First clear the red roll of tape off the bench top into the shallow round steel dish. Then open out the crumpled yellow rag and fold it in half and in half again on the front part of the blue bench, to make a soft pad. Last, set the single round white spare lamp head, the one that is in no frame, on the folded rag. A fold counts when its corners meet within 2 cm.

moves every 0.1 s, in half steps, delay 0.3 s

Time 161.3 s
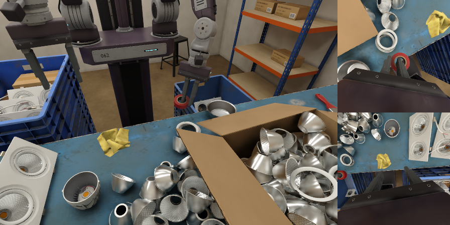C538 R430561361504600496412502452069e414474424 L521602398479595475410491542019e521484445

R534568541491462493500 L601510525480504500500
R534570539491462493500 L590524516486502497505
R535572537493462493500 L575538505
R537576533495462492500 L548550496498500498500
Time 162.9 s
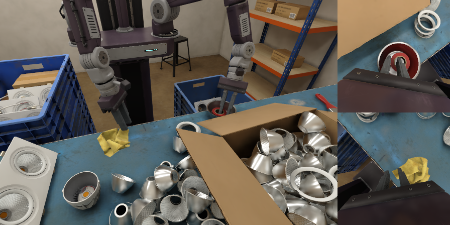C538 R458617380522598496481500402028e431493409 L557622402477588458412500548024e548506449

R498498500
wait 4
L496498500
R496498502 L494498501
hold
hold
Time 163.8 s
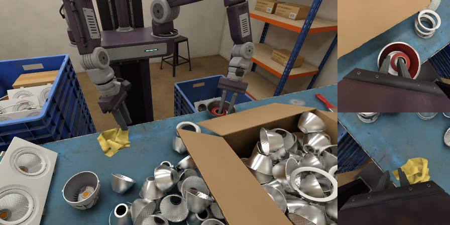C538 R458617380522597496481500402028e430493409 L557622402477588458412500548024e548507449

hold
L498488504
L501476506
L501454510
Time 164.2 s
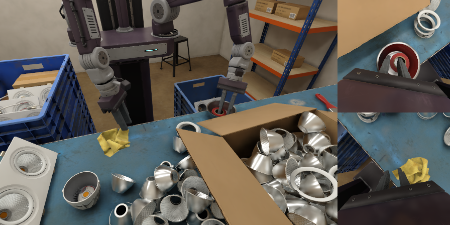C538 R458617380522597496481500402028e430493409 L557622402477588458412500547024e548506449

L499436514
L485424515502504500500
L467422511502508500500
L442428501504512498500
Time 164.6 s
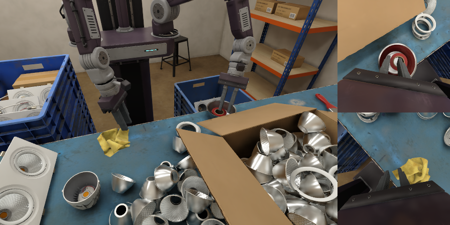C538 R458617380522597496481500402028e430493409 L557613403477588457412500547024e545499452

L421438491506516497500
R498508500 L404450482508518497500
R498518500 L396460477506516497500
R500528502 L391466476506516497500
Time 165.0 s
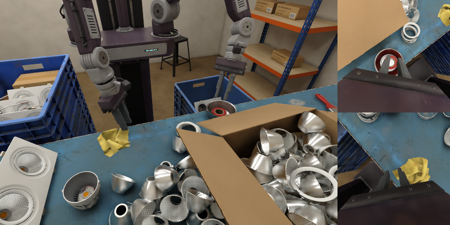C538 R458617380522598496481500402028e430493409 L547599404476589461416501554024e535486454

R500534502 L393468475506516497500
R498526502 L402470477506514497500
R498514500 L412474480504512498500
L434480486502510498500
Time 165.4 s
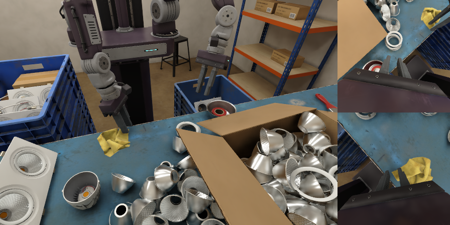C538 R458622380522598496481500402028e432498406 L525591399475592469422500563024e520478452

R500504502 L457488492502506500500
L479494494
hold
hold
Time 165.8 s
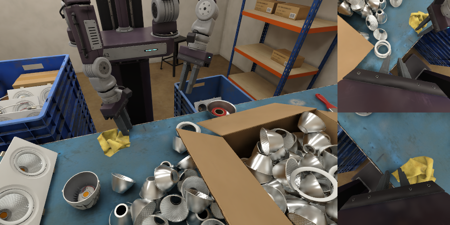C538 R458624380522597495481500402028e432499405 L511587395475593473427501568024e511475451

R498504502500500500495
hold
R498504502502500500495
hold
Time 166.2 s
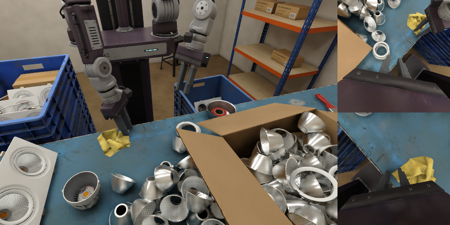C538 R458624380522597495481499402024e432499406 L511587395474593473427500568024e511475451

R501504506502500500495 L498498502
hold
R501504506502500498495
hold
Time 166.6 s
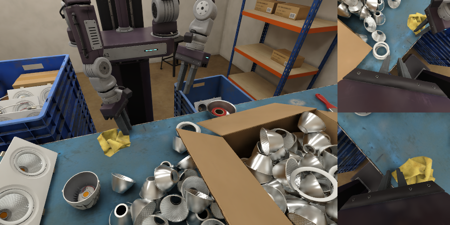C538 R458624380521598495481499402015e432499405 L511587395474593473427500568024e511475451

R498504504502500500497
hold
R501504506502500500497
hold
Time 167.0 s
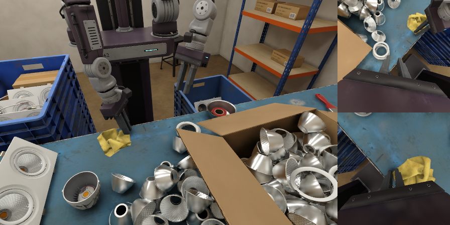C538 R458624380522597495481499402005e432499405 L511587395474593473427500568024e511475451

R499502506
R501492508
R503476510
R505448514500500500505
R504428518
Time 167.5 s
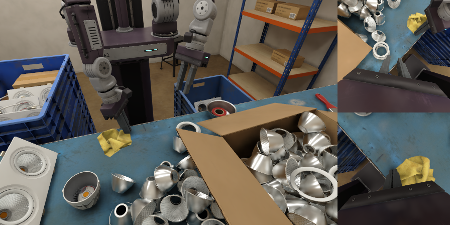C538 R458624380522597495481499402002e432498406 L511587395474593473427500568024e511475451

R504420520
R504422518502500500500
R501438514
R499460510
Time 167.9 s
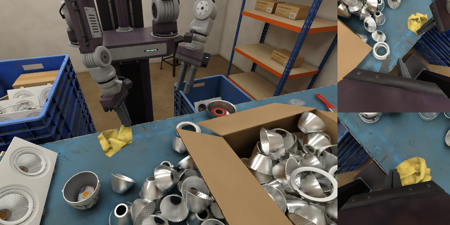C538 R459612382522597495481499402002e430488413 L511587395474593473427500568024e511475451

R500480504
hold
hold
hold
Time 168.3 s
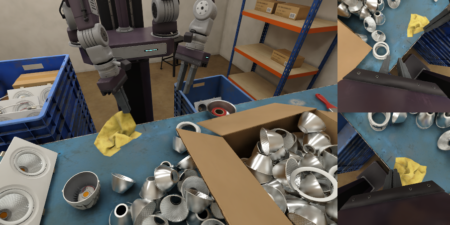C538 R459601385522597496481500402002e428481419 L511587395474593473427500568024e511475451

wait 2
R500506504
R501518506500500502500
R503532510500500504500
R505544512500500504500
